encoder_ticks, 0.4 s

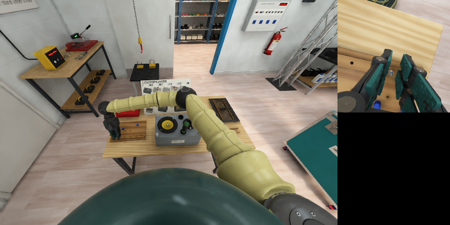R joints 80 -5 80 81 -83 -81 -93, 574 329 71, -27 0 -96, 3 100 -1, 18. Torso joints 756. Base. Head -5 48. Camera 129 -6 783, 67 -6 -74, -9 -100 0
2958,1990,2958,2964,1104,1130,985,18,756,0,0,2048,1991,2595

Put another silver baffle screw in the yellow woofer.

2959,1983,2955,2958,1104,1130,964,18,756,0,0,2048,1992,2595
